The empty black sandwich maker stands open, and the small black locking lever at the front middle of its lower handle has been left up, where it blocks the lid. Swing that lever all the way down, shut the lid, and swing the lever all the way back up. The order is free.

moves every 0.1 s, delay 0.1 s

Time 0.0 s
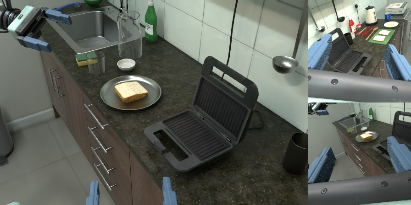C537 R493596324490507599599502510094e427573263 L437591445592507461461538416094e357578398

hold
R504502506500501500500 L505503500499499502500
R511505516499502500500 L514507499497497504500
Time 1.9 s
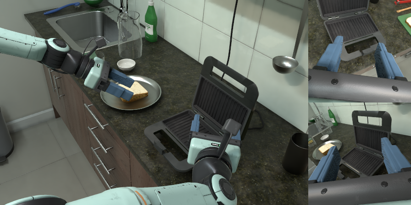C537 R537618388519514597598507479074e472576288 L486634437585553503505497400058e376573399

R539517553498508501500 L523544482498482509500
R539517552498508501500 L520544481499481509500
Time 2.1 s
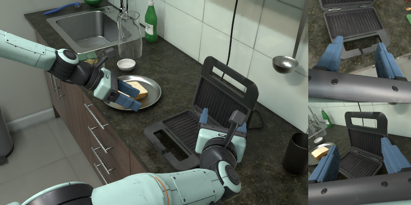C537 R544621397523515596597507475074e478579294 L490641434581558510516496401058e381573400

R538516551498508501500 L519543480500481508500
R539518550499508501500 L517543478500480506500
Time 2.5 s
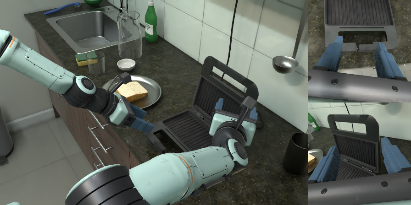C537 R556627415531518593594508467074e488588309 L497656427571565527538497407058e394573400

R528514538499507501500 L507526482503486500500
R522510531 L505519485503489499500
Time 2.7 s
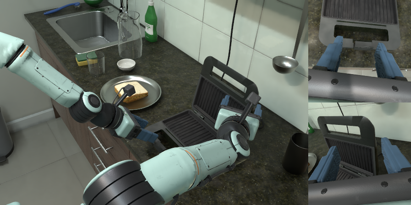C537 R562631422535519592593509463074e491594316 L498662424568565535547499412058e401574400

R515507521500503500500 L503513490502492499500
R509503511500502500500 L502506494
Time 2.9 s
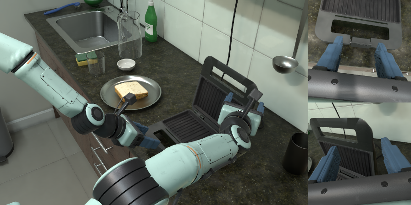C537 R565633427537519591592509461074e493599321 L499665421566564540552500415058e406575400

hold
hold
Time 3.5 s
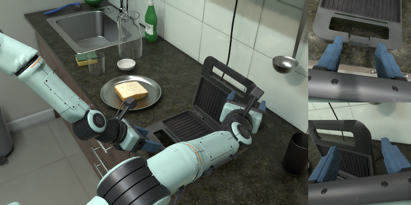C537 R567633429538519590591509459074e494601324 L500666420565563543555500416058e409576399

R512507530 L514520508
R514507532500500500497 L514520508501501499497
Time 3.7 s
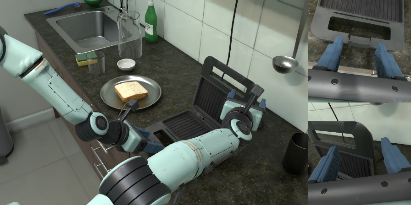C537 R569634434538519590591509460074e495606330 L502670422565563543555500416058e413578401

R510505526501500500509 L511515505501501499496
R506503519501500500497 L507510503
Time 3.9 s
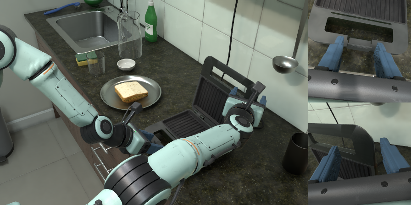C537 R571635439538520590591509460071e495609333 L504672423566562543554500416054e415579401

R503501511 L503505501500500499497
R502500505500501500497
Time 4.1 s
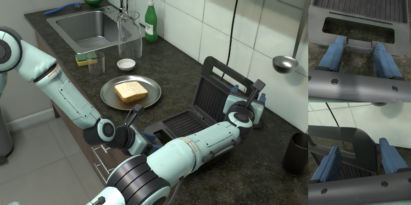C537 R571635442538519591591509460068e495614337 L505674423566562543554500416051e417580402

L500501500500500500497
R500500500500500500497 L500500500
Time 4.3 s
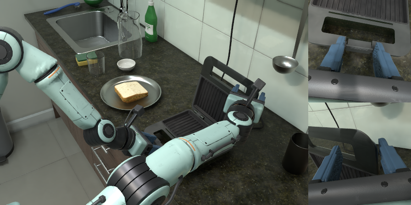C537 R572636442538519590591509460065e495616339 L505674423566562543554500416048e418581402

L500500500500500500497
R500500500500500500497
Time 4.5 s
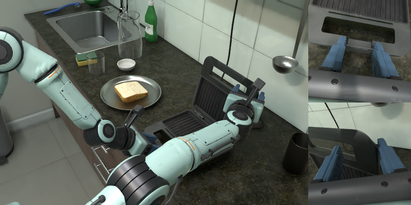C537 R572635442538519590591509460062e494616339 L505674424566562543554500416045e418581402

R500500500 L500500500500500500497
R500500500500500500497
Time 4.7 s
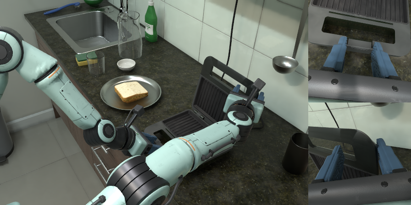C537 R572636442538519590591509460059e495616339 L505674424566562543554500416045e418581402

hold
R500500500500500500497 L500500500500500500496
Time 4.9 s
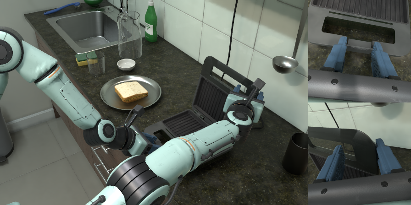C537 R572636442538519590591509460056e494616339 L505674424566562543554500416045e418581402

L500500500500500500509
R499500500500500499500
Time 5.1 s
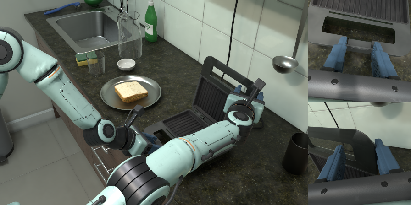C537 R572636442538519590591509459053e495616339 L505674424566562543554500416045e418581402

R495500496499497496500 L498501499500500499500
R491500492498494492497 L496502498501500498500
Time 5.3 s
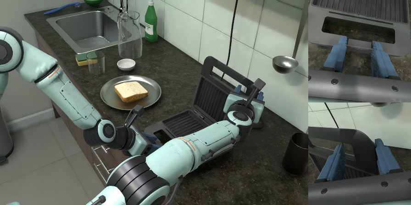C537 R572636442538519590591509459053e494616339 L505674424566562543554500416045e418581402

R485499487497490488496 L494507496502500497500
R481499485496487485500 L492511495503500496500
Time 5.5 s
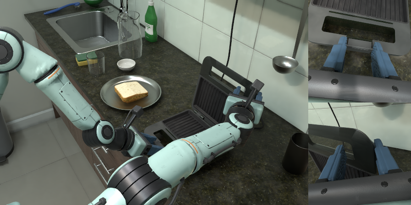C537 R570636441536518591593504463050e495614337 L504675423567560543554500416045e418581403

R479499483495485483497 L492514495503500496500
R479500483495484482500 L494516496503500495500
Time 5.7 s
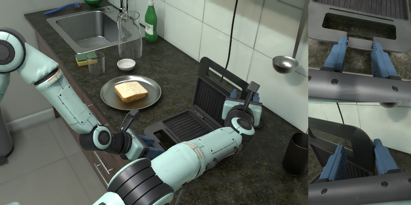C537 R567635438531517594595495470047e496612333 L503676422568558544554500416045e419582403

R479501483495484482497 L496517498503500494500
R479502484495484482500 L499518500504500493500
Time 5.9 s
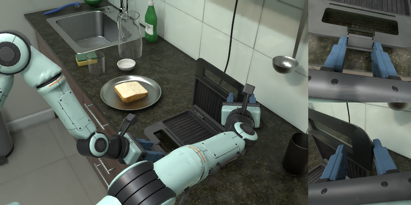C537 R564635435524517596596484479045e497609329 L502679422570555546554500416045e421583404

R478504485495485483497 L502517502505500492500
R478505485495485483500 L504515504506500491500
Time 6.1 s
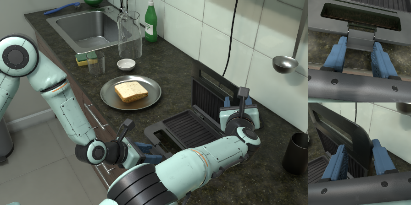C537 R560636432517518597596473489042e497607327 L502682422572551547554500416045e424586406

R478507486496485483497e499492492 L507513505507500489500
R479508486496484482500 L510510507509500486500
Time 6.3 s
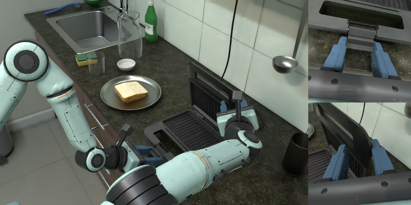C537 R556637429509519598592461500039e497605323 L503685422576544549554500416045e430592408

R479508488495484482497 L512506508511500484500
R480509488495484482500 L514503509511500482500e525539515
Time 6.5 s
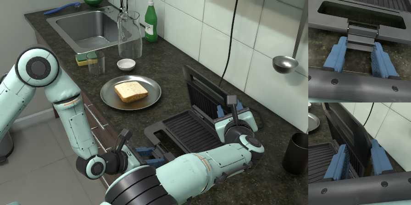C537 R553638427504520598588454506037e497604323 L505686423578536551555500416045e433594409

R481510489495484483497 L514501510510500483500e518539518
R482511489495484483500 L514500510509500485500e511537521
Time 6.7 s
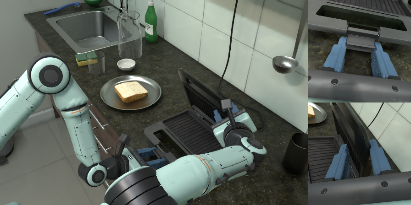C537 R550639424497523597582445516034e497603322 L507687425581525553555500416045e437601411

R484512490494485482500 L513500510506500490500e506528517
R485512489495485482500 L512500510504500495500e502518513
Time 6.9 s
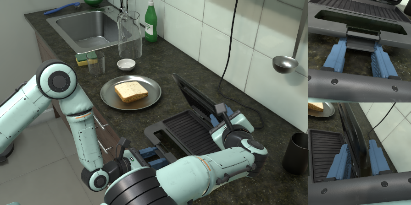C537 R547641423490526596574438525034e497604321 L509686426583514554554500416045e440607414

R484512490495485482500 L511500509502500498500e500509507
R483515490495485483500 L510501508
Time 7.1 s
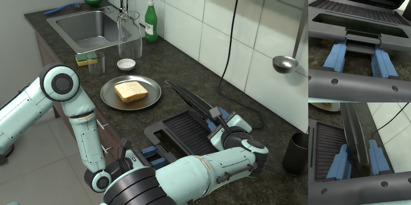C537 R543643420484531594562429534034e497603321 L511686428584510553553500415045e440612417

R483518490495485482500 L507502506
R482519490495485482500 L505502505
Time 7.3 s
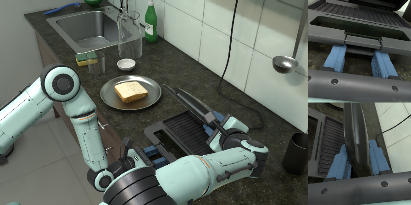C537 R540646419479536591551425541034e496603321 L513686429584510554554500416045e440612417

R483520490495484482500
R483522490495484483500
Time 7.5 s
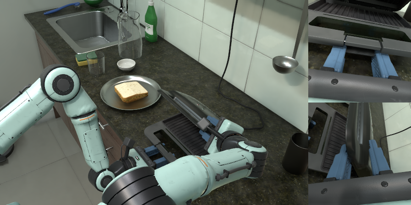C537 R538649417477540589542422546034e496603321 L513686429584510554554500416045e440612417

R484524490495485483500
R485525490495485483500
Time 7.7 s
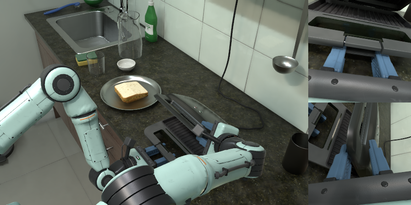C537 R535653416473545585529420552034e496602321 L514686429584510554554500416045e440612417

R487524491496485482500
R488524492495484482500
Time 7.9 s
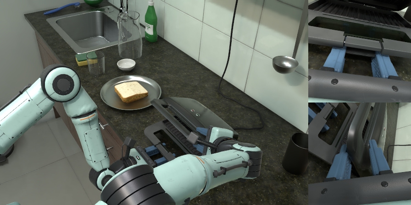C537 R533657414470550581516419556034e496602321 L514686429584510554554500416045e440612417

R489525493495485482500
R490525493495485483500
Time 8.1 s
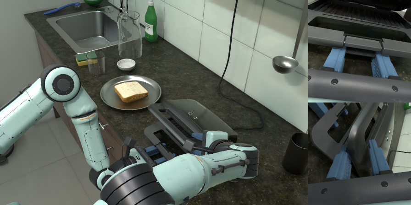C537 R531661413469555577502419559034e495602322 L514686429584510554554500416045e440612417

R492526494496487485500
R494526494496488487500
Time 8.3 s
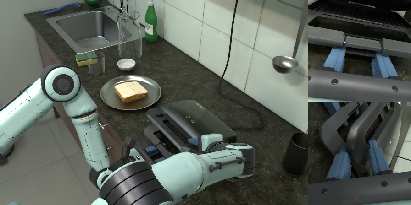C537 R529665411468560573489421560034e495602323 L514686429584510554554500416045e440612417

R496522494
R499516493
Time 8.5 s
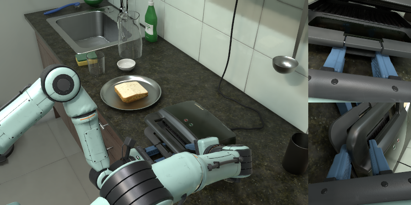C537 R528671410468565569477424561034e495603324 L514686429584510554554500416045e440612417

R500510493500499499500
R502506494
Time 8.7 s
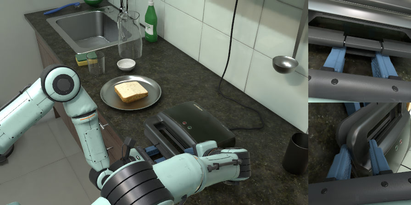C537 R528672409468565569477424561034e495603324 L514686429584510554554500416045e440612417

R503504495
R504503494
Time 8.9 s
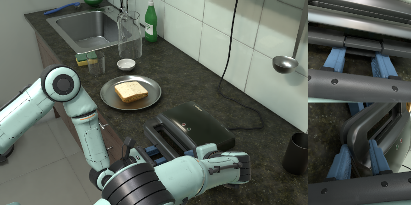C537 R528673408468565569476424561034e496603323 L514686429584510554554500416045e440612417

R505502493
R505500491
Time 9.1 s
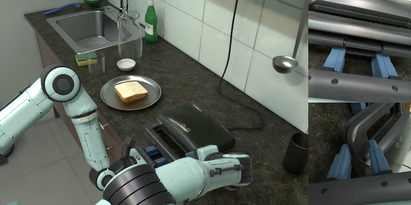C537 R529674407468565569476424561034e496603323 L514686429584510554554500416045e440612417

hold
R502499496
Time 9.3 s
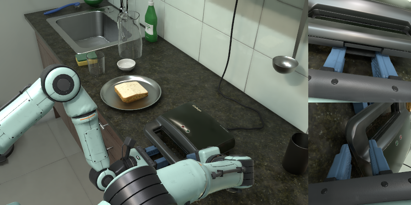C537 R530674405468565569476424561034e496603322 L514686429584510554554500416045e440612417

hold
hold
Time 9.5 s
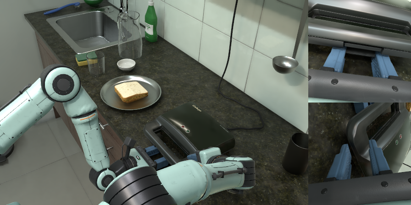C537 R530674405468565569476424561034e496603322 L514686429584510554554500416045e440612417

hold
R502494495500500500536 L496500499
R505486489 L493500496
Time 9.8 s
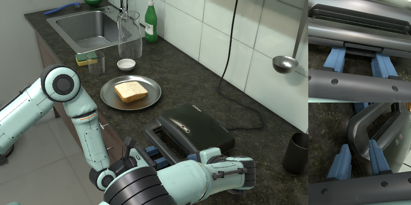C537 R530674405468565569476424561034e497603322 L514686429584510554554500416045e440612417

R510472479 L488500494499500501500
R512461471 L485499492498500502500
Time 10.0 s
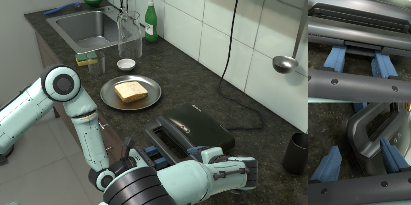C537 R531671403468565569476424561070e496602321 L513687429583511554554500416045e440612417

R514450466 L484499491496499506500
R514446465 L484499491493499510500
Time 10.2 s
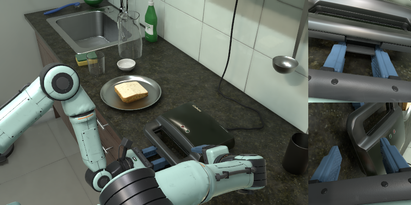C537 R533665398468565569476424561070e495600318 L510687427584512553554500416045e440611418

R513448470 L485499490490500515500
R510457475 L485498490489500517500
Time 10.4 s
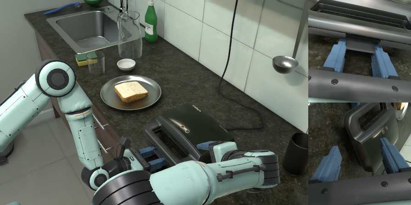C537 R536655392468565569476424561070e494596314 L508687426582520554555500416045e438608417

R506472485 L486495491489500518500
L487492492489500517500
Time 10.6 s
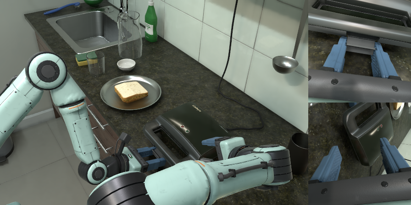C537 R537648388468565569476424561070e493594311 L505686424579532552555500416045e434602416

L490489494490501515500
L492485495491500513500
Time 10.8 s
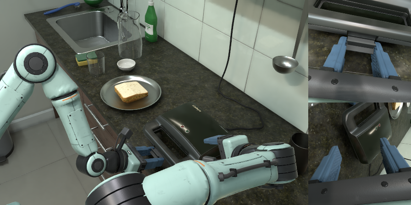C537 R538646387468565569476424561070e493593310 L503685423575543550555501416046e429596414

L496483497492500511500
L500481499494499508500
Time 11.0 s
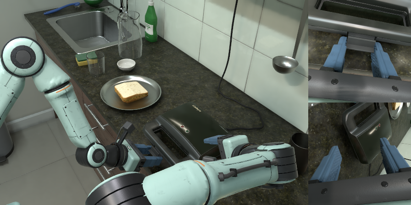C537 R538646387468565569476424561070e493593310 L502683422572551547554501416045e424591412

L503482502495500507500
R500500500 L505483503495500507500
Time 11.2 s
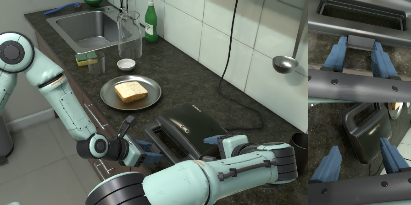C537 R538646387468565569476424561070e493594310 L502680422569557545554500416045e420587410

L507485504496500506500
L508487504497499505500
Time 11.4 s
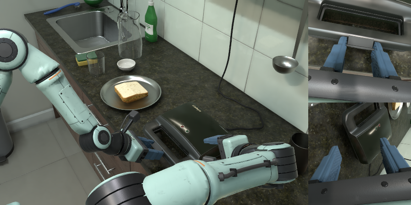C537 R538646387468565569476424561070e493594310 L503677423567561543554500416045e417584409

L508490504498500503500
L508491504
